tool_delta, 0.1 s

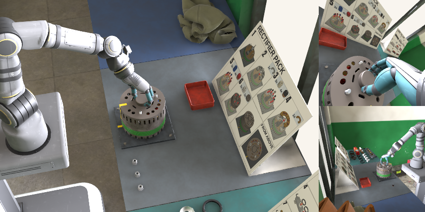R -79 1149 1002, 0 100 0, 83 0 -55, 31, tips 11 14 105, 21 59 106, 4 57 106. Base. Camera 1279, -2 76 65, 100 2 0

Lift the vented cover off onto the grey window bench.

R502499498500500499485t502515497i498491498m501494497 B500500500
